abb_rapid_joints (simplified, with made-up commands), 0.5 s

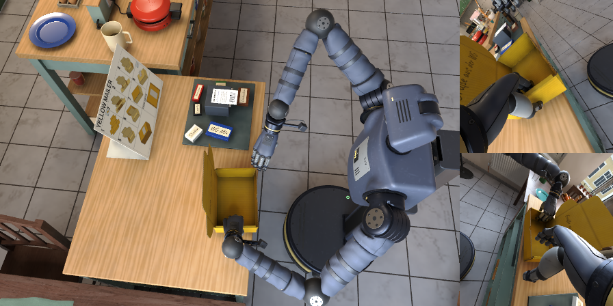R joints 128 29 -139 121 116 -15 -9, 431 -41 1022, 0 1 -100, 30 96 1, 80, tips 15 -1 125, 21 94 126, 4 94 126, -13 95 122, -28 96 107. L joints 35 40 -30 89 82 -85 -59, 516 222 893, -1 0 -100, -10 100 0, 4, tips 16 -40 123, 22 -58 125, 4 -59 124, -13 -59 121, -27 -58 109. Torso joints 730. Base. Camera 472 550 2304, 8 -42 -90, -99 -13 -3
T_ROB_R: MoveAbsJ [128.1,29.5,-138.8,120.6,115.9,-14.7,-8.5], v10, fine, tool0;
T_ROB_R: g_MoveTo 79.9;
T_ROB_R: Set_thumb [14.8,-0.8,124.7];
T_ROB_R: Set_index [20.9,94.0,125.6];
T_ROB_R: Set_middle [3.9,94.1,125.7];
T_ROB_R: Set_ring [-12.9,94.7,121.6];
T_ROB_R: Set_little [-27.7,95.7,106.6];
T_ROB_L: MoveAbsJ [35.3,39.8,-29.6,89.3,81.7,-85.4,-59.2], v10, fine, tool0;
T_ROB_L: g_MoveTo 3.8;
T_ROB_L: Set_thumb [16.4,-39.7,122.9];
T_ROB_L: Set_index [22.2,-58.3,124.8];
T_ROB_L: Set_middle [4.3,-58.6,123.5];
T_ROB_L: Set_ring [-12.8,-58.5,120.7];
T_ROB_L: Set_little [-27.5,-57.6,109.0];
Set_torso [730.1];
Set_base [0.0,0.0,0.0];

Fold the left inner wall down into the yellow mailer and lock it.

T_ROB_R: MoveAbsJ [128.0,29.4,-138.8,120.6,116.0,-14.8,-8.6], v10, fine, tool0;
T_ROB_R: g_MoveTo 79.5;
T_ROB_R: Set_thumb [14.9,-0.5,124.6];
T_ROB_R: Set_index [20.9,93.5,125.5];
T_ROB_R: Set_middle [4.0,93.5,125.7];
T_ROB_R: Set_ring [-12.8,94.2,121.5];
T_ROB_R: Set_little [-27.6,95.8,106.6];
T_ROB_L: MoveAbsJ [44.1,33.6,-32.6,74.5,81.1,-88.4,-68.5], v150, fine, tool0;
T_ROB_L: g_MoveTo 0.5;
T_ROB_L: Set_thumb [16.4,-63.7,111.9];
T_ROB_L: Set_index [20.4,-42.9,118.7];
T_ROB_L: Set_middle [4.5,-52.9,121.2];
T_ROB_L: Set_ring [-12.6,-56.5,119.9];
T_ROB_L: Set_little [-27.1,-56.2,108.6];
